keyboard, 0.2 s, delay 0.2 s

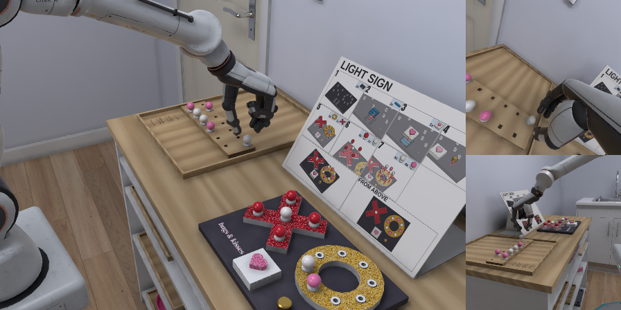R 36 553 988, -1 100 -1, 88 1 47, 31, tips 21 40 177, 33 92 178, 9 92 177, -14 57 94, -30 55 84. Base. Camera 639, 0 54 84, 100 0 0

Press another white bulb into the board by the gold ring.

> a1 f4 w2 x1
